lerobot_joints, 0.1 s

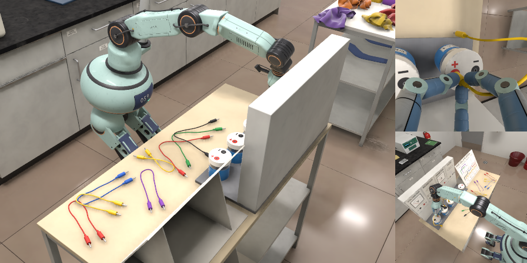R joints 6 53 37 -152 -85 116, 650 48 133, -3 45 -89, 58 74 35, 7, tips 0 -11 145, 11 7 145, -9 6 145. Torso joints 205. Base. Camera 1003 -1303 984, -37 70 -61, 88 48 2
{"j1.pos": 5.6, "j2.pos": 53.0, "j3.pos": 37.3, "j4.pos": -152.5, "j5.pos": -84.8, "j6.pos": 115.6, "grip.pos": 5, "thumb_x.pos": 0.0, "thumb_y.pos": -10.9, "thumb_z.pos": 145.1, "index_x.pos": 11.2, "index_y.pos": 7.0, "index_z.pos": 145.2, "middle_x.pos": -9.0, "middle_y.pos": 6.0, "middle_z.pos": 144.6, "t1.pos": 205.1, "forward.pos": 0.0, "left.pos": 0.0, "turn_left.pos": 0.0}

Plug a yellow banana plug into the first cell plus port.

{"j1.pos": 5.6, "j2.pos": 53.7, "j3.pos": 37.0, "j4.pos": -152.7, "j5.pos": -84.6, "j6.pos": 115.5, "grip.pos": 0, "thumb_x.pos": 0.0, "thumb_y.pos": -6.7, "thumb_z.pos": 142.0, "index_x.pos": 2.9, "index_y.pos": 1.2, "index_z.pos": 141.0, "middle_x.pos": -1.8, "middle_y.pos": 1.0, "middle_z.pos": 140.6, "t1.pos": 204.9, "forward.pos": -0.1, "left.pos": 0.0, "turn_left.pos": 0.0}
